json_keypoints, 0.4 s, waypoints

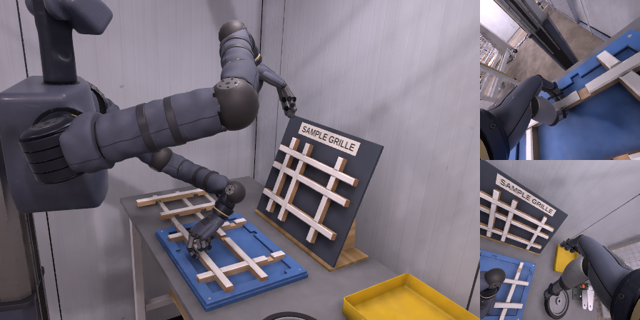R 554 11 492, 0 0 -100, 100 0 0, 96, tips 15 -12 123, 21 106 124, 4 106 125, -13 107 122, -28 104 102. L 390 105 23, -1 -1 -100, 96 27 -1, 17, tips 15 -31 124, 24 -63 125, 6 -63 125, -10 -43 56, -22 -42 51. Camera 209 -969 712, 25 91 -33, 97 -26 3
{"right": {"points": [553.8, 11.0, 612.1, 495.8, 11.0, 492.1, 611.8, 11.0, 492.1], "thumb": [14.9, -12.0, 123.1], "index": [21.1, 105.6, 124.2], "middle": [3.9, 106.3, 125.3], "ring": [-12.6, 106.7, 121.6], "little": [-28.2, 104.3, 102.2]}, "left": {"points": [391.1, 106.5, 142.8, 407.5, 110.4, 22.5, 372.1, 100.5, 23.0], "thumb": [14.5, -31.0, 123.9], "index": [23.5, -62.6, 125.2], "middle": [5.9, -63.0, 125.2], "ring": [-10.0, -43.1, 55.8], "little": [-21.7, -41.7, 50.6]}}

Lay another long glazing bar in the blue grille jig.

{"right": {"points": [554.0, 10.8, 612.1, 496.0, 10.8, 492.0, 612.0, 10.8, 492.1]}, "left": {"points": [391.3, 106.4, 140.3, 401.2, 108.5, 20.2, 378.9, 102.3, 20.4], "thumb": [15.0, -32.9, 123.5], "index": [23.8, -61.6, 124.8], "middle": [6.2, -62.5, 124.8], "ring": [-10.4, -42.7, 55.8], "little": [-21.2, -41.5, 51.2]}}
